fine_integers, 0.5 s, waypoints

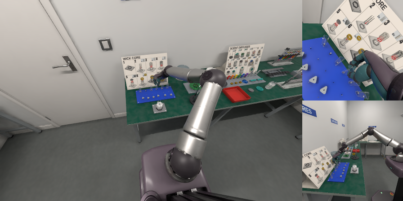R 712 -18 863, 0 0 -100, 90 44 0, 9, tips 15 32 125, 24 55 126, 6 57 126, -10 41 61, -21 40 55. Base. Head -9 52. Camera 18 142 1517, 61 -9 -79, -15 -99 0
71237,-1766,86303,-16562,-26658,29,922,1541,3209,12475,2426,5547,12591,617,5716,12611,-960,4148,6051,-2146,4028,5513,0,0,0,-1500,9013

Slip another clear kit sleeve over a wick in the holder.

61636,-1380,93565,-16075,-26948,225,0,1583,3832,12318,2327,5168,12464,608,5343,12467,-964,4156,6022,-2123,4030,5515,2,-3,0,-1495,9012
